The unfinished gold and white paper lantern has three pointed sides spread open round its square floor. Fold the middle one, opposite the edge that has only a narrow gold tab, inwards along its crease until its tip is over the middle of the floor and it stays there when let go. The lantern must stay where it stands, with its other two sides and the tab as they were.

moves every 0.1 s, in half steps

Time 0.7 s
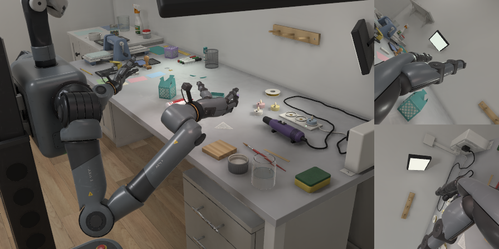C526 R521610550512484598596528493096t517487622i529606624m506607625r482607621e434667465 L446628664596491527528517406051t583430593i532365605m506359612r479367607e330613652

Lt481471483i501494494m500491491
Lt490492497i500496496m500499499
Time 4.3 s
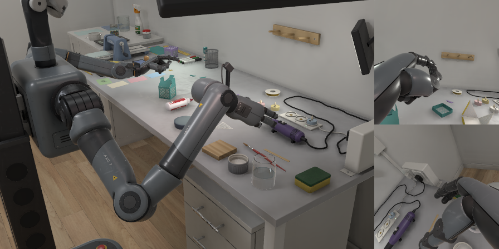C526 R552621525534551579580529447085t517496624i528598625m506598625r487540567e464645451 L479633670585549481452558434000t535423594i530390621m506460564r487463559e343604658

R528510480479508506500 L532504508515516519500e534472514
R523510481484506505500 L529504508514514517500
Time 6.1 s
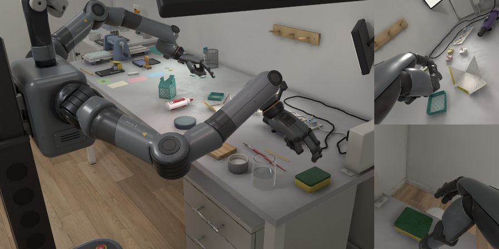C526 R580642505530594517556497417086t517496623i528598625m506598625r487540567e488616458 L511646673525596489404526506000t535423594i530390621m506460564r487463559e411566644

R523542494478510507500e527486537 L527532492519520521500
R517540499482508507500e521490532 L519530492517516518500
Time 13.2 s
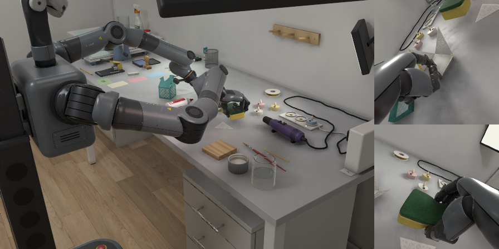C526 R543660617517595527593476527043t517518623i526577624m506577624r486543556e498620507 L517676666510600500404509525000t535423594i530389620m506460564r487463559e426584637

Li500501501
R500500500
Li500502501
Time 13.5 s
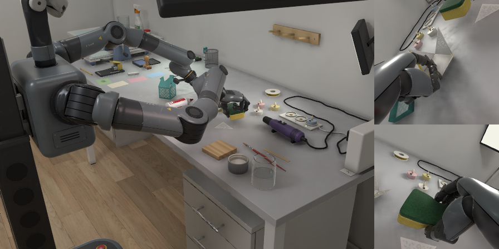C526 R543660617517595528593476527043t517518623i526577624m506577624r486543556e498621507 L517676666510600500404509525000t535423594i530389620m506460564r487463559e426584637

R501502502
R501506507 Li500503501
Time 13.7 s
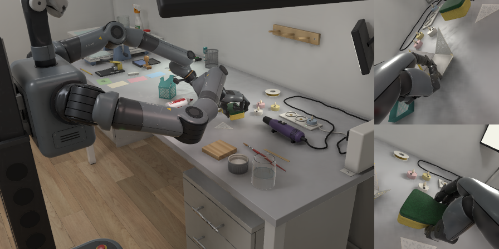C526 R543661617517595528593476527043t517518623i526577624m506577624r486543556e498621507 L517676666510600500404509525000t535423594i530389620m506460564r487463559e426584637

R498512514
R496516521 L497504500
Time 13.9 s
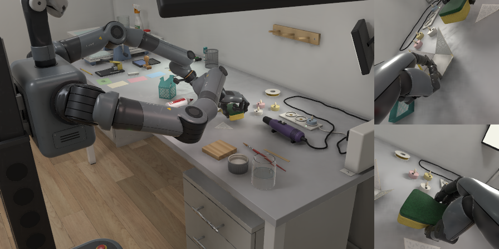C526 R543662619516595528593476527043t517518623i526577624m506577624r486543556e498621509 L517676666510600500404509525000t535423594i530390620m506460564r487463559e426584637

R496518527e498494530 L497502500
R492516532e499486534
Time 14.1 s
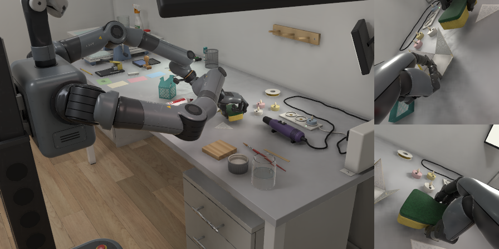C526 R542664622517595528593476527043t517518623i526577624m506577624r486543556e498621512 L516676666510600500404509525000t535423594i530390620m506460564r487463559e426583637

R492512529500502500500e497490531 Li500503501
R492506522e496494524
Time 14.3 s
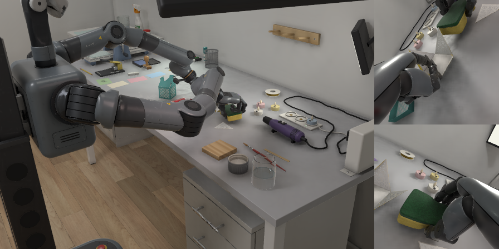C526 R541665625517595527593476527043t517518623i526577624m506577624r486543556e497619515 L516676666510600500404509525000t535423594i530390620m506460564r487463559e426583637

R494500515e500488516 Li500503502
R496498511e502486512
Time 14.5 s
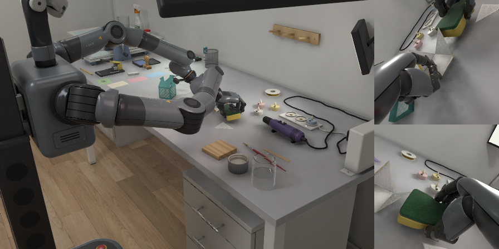C526 R541665627517595527593476527043t517518623i526577624m506577624r486543556e497618517 L516676666510600500404509525000t535423594i530390620m506460564r487463559e426583637

R497496510e500488510
R496496511 Li500502501
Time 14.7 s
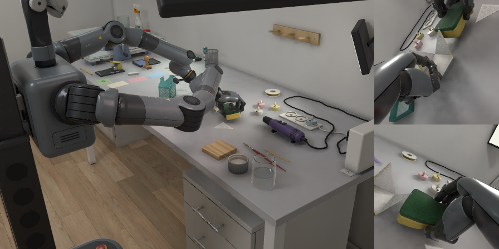C526 R540665628517595527593476527043t517518623i526577624m506577624r486543556e497617518 L516675666510600500404509525000t535423594i529390621m506460564r487463559e426583637

R494492515 Li500501500
R494492518
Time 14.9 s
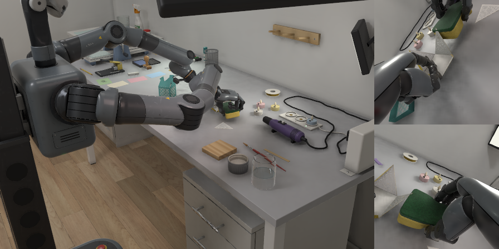C526 R540664630517595527593476527043t517518623i526577624m506577624r486543556e497616520 L516675666510600500404509525000t535423594i530390621m506460564r487463559e426583637

R492492519
R494492518 Li500502501
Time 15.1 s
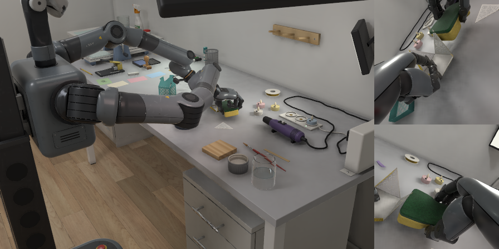C526 R539663632517595527593476527043t517518623i526577624m506577624r486543556e496616522 L516675666510600500404509525000t535423594i530390621m506460564r487463559e426583637

R494492518e498484517
R494490518e499476518 L500504500
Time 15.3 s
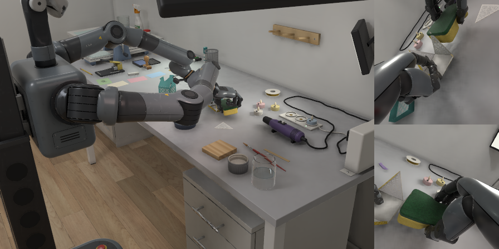C526 R538662634517595527593476527043t517518623i526577624m506577624r486543556e496614524 L516675666510600500404509525000t535423594i530390621m506460564r487463559e426583637

R494490518e497484518 Li500502500
R494492518e494494515 Li500501500
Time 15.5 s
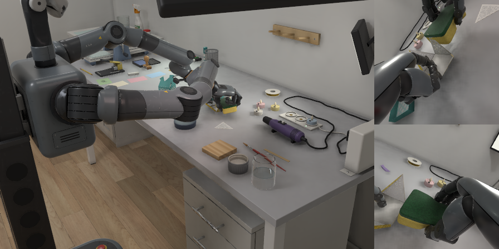C526 R537661636517595527593476527043t517518623i526577624m506577624r486543556e496612526 L516675666510600500404509525000t535423594i530390621m506460564r487463559e426583637

R494492518e494496515 Li500502500
R494492518e494494515
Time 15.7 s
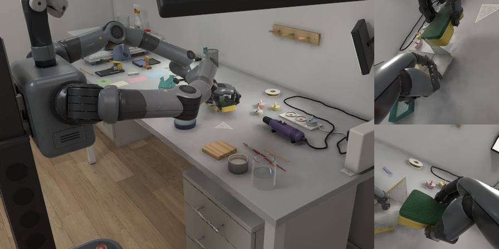C526 R537660637517595527593476527043t517518623i526577624m506577624r486543556e495612528 L516676666510600500404509525000t535423594i530390620m506460564r487463559e426583637

R492492516e494494515
R492490516e495486517 Li500502501
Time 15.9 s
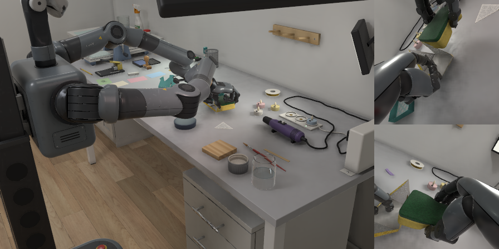C526 R536659639517595527593476527043t517518623i526577624m506577624r486543556e494611530 L516676666510600500404509525000t535423594i530390620m506460564r487463559e426583637

R495490517e495482517 Li500503501
R496492514e495486517
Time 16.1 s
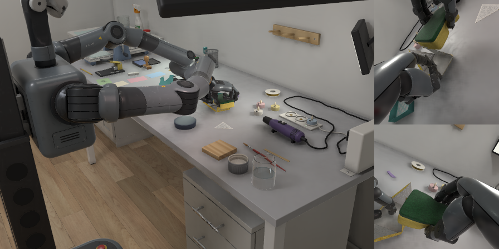C526 R535658641517595527593476527043t517518623i526577624m506577624r486543556e494609532 L516676666510600500404509525000t535423594i530390620m506460564r487463559e426583637

R496494511e496488511 Li500502501
R498496507 Li500503501
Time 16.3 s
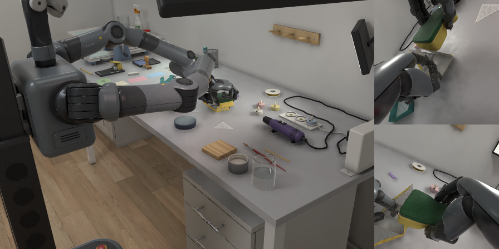C526 R535658642517595527593476527043t517518623i526577624m506577624r486543556e493608533 L516676666510600500404509525000t535423594i530390620m506460564r487463559e426583637

hold
R502498496 Li500502501
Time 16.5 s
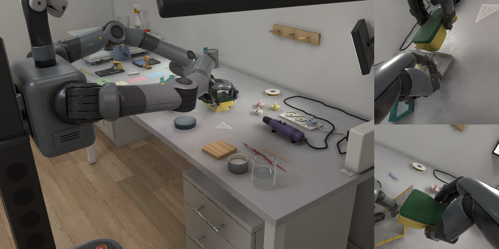C526 R535658642517595527593476527043t517518623i526577624m506577624r486543556e493608533 L516676666510600500404509525000t535423594i530390620m506460564r487463559e426583637

R504496489 Li500502502
R507494479
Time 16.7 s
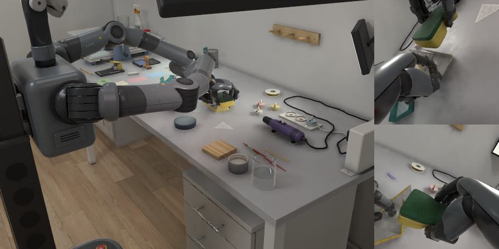C526 R535657641517595527593476527043t517518623i526577624m506577624r486543556e494608532 L516675666510600500404509525000t535423594i530390621m506460564r487463559e426583637

R510490474
R513488472 Li500503501
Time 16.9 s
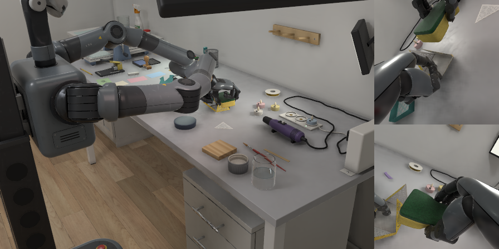C526 R536655638517595528593476527043t517518623i526577624m506577624r486543556e495607529 L516675666510600500404509525000t535423594i529390621m506460564r487463559e426583637

R513486474 Li500504501
R508488481
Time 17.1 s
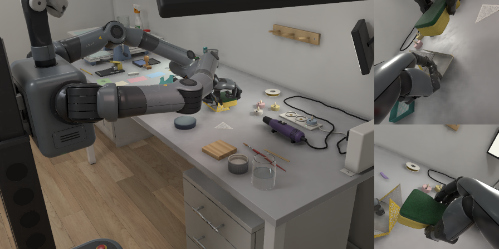C526 R538654635517595528593476527043t517518623i526577624m506577624r486543556e497606526 L517675666510600500404509525000t535423594i529391621m506460564r487463559e426583637

R504492486 Li500502500
Li500501500
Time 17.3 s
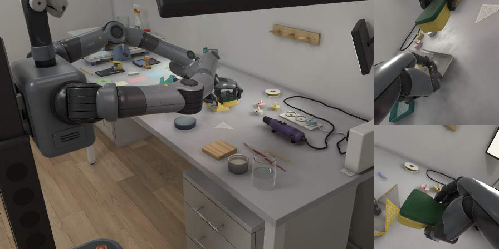C526 R538653633517595527593476527043t517518623i526577624m506577624r486543556e498606524 L517675666510600500404509525000t535423594i529391621m506460564r487463559e426583637

Li500501500
hold
hold
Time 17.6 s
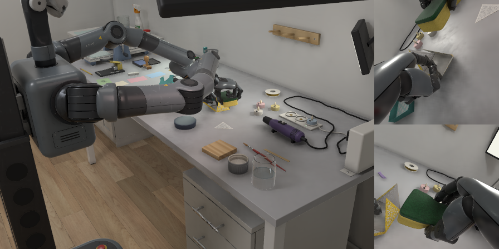C526 R538653634517595527593476527043t517518623i526577624m506577624r486543556e498606524 L516676666510600500404509525000t535423594i530390621m506460564r487463559e426583637

R498504504
R497506510
